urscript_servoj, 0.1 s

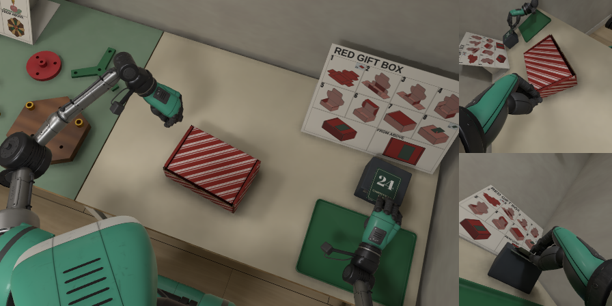R joints 42 91 -68 98 106 48 -17, 571 -515 93, 87 -11 -49, 49 -5 87, 0, tips 15 41 124, 21 51 126, 4 52 124, -12 47 122, -27 49 110. L joints 83 35 -55 79 95 -88 -49, 569 118 141, 0 8 -100, -1 100 8, 0, tips 14 -53 121, 22 -49 124, 4 -52 125, -13 -51 122, -28 -53 109. Torso joints 183. Base. Camera 91 -219 1226, 38 12 -92, 34 -94 2
servoj([0.7344, 1.5848, -1.1901, 1.7045, 1.8521, 0.8294, -0.3042]) # right
rq_move(255) # right
set_thumb([0.015, 0.041, 0.124]) # right
set_index([0.021, 0.051, 0.126]) # right
set_middle([0.004, 0.052, 0.124]) # right
set_ring([-0.012, 0.047, 0.122]) # right
set_little([-0.027, 0.049, 0.110]) # right
servoj([1.4415, 0.6101, -0.9684, 1.3826, 1.6522, -1.5416, -0.8601]) # left
rq_move(255) # left
set_thumb([0.014, -0.053, 0.121]) # left
set_index([0.022, -0.049, 0.124]) # left
set_middle([0.004, -0.052, 0.125]) # left
set_ring([-0.013, -0.051, 0.122]) # left
set_little([-0.028, -0.053, 0.109]) # left
set_torso([0.183])
set_base([0.000, 0.000, 0.0000])

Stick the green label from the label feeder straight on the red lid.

servoj([0.7420, 1.6187, -1.1787, 1.7394, 1.8761, 0.8138, -0.3153]) # right
set_thumb([0.017, 0.060, 0.116]) # right
set_index([0.020, 0.038, 0.120]) # right
set_middle([0.004, 0.050, 0.124]) # right
set_ring([-0.012, 0.045, 0.121]) # right
servoj([1.4411, 0.6111, -0.9681, 1.3842, 1.6524, -1.5414, -0.8595]) # left
set_thumb([0.020, -0.075, 0.107]) # left
set_index([0.019, -0.034, 0.117]) # left
set_middle([0.005, -0.044, 0.121]) # left
set_ring([-0.013, -0.052, 0.122]) # left
set_little([-0.028, -0.054, 0.109]) # left
set_base([0.000, 0.000, -0.0002])
